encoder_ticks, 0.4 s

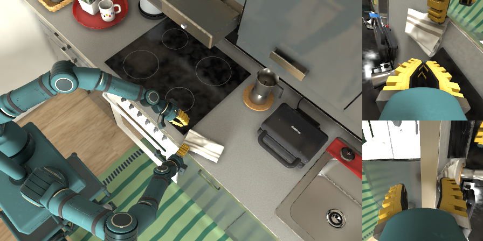R joints -104 -50 -130 115 -6 -12 22, 564 -391 878, 79 18 -59, 57 13 81, 62. L joints -31 70 2 66 49 15 9, 653 -307 964, 36 -72 -60, -28 53 -80, 0. Torso joints 98. Camera 170 -710 2226, 34 30 -89, 71 -71 3
862,1483,567,3359,1984,1907,2293,62,1698,2849,2066,2799,2609,2216,2152,0,98

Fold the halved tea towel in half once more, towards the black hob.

861,1483,566,3359,1985,1908,2293,60,1669,2992,1997,2551,2567,2358,2224,0,98
